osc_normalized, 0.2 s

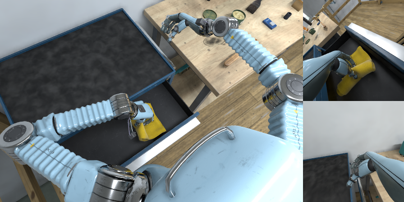R 664 127 1082, -41 55 -73, 88 44 -16, 55, tips 17 54 128, 25 125 128, 7 125 127, -11 125 123, -28 128 106. L 310 176 899, -28 34 -90, -57 69 44, 5, tips 15 -80 126, 25 -100 127, 6 -103 127, -11 -96 123, -28 -98 106. Camera 65 152 1709, 41 -1 -91, 17 -98 9

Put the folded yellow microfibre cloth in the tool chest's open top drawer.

[0.002, -0.003, 0.000, 0.000, 0.000, 0.000, -0.01, 0.000, 0.000, 0.000, 0.000, 0.000, 0.000, 0.000, 0.000, 0.000, 0.000, 0.000, 0.000, 0.000, 0.000, 0.000, -0.021, 0.026, -0.031, 0.000, 0.000, 0.000, 1.00, 0.000, 0.000, 0.000, 0.000, 0.000, 0.000, 0.000, 0.000, 0.000, 0.000, 0.000, 0.000, 0.000, 0.000, 0.000]
